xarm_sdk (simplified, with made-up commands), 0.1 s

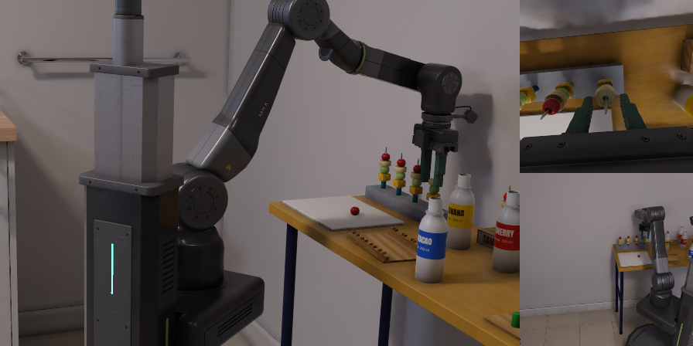R 485 -386 922, 0 0 -100, -65 -76 0, 39. Base. Camera -1405 -837 1352, 88 41 -22, 43 -90 4
arm.set_servo_cartesian([484.8, -386.0, 922.3, 179.7, 0.1, -40.5])
arm.set_gripper_position(304)
base.move(0.0, 0.0, 0.0)

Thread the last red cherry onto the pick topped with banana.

arm.set_servo_cartesian([465.4, -368.4, 924.4, 179.7, 0.2, -40.5])
arm.set_gripper_position(281)
base.move(0.1, 0.0, 0.0)
